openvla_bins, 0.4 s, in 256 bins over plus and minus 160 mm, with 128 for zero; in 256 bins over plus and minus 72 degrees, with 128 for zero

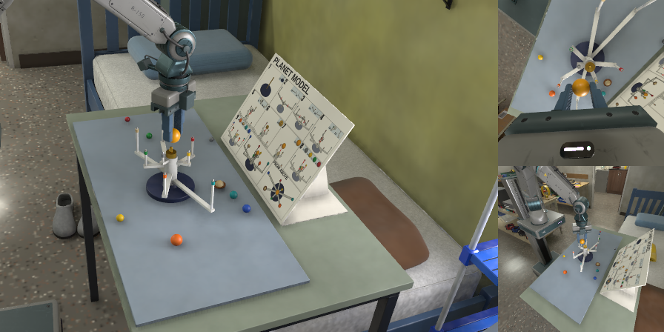R -177 -79 1291, -10 83 55, 47 -45 76, 33. Base. Camera 865, 9 -83 -56

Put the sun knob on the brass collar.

124 118 145 129 118 121 54 128 128 128
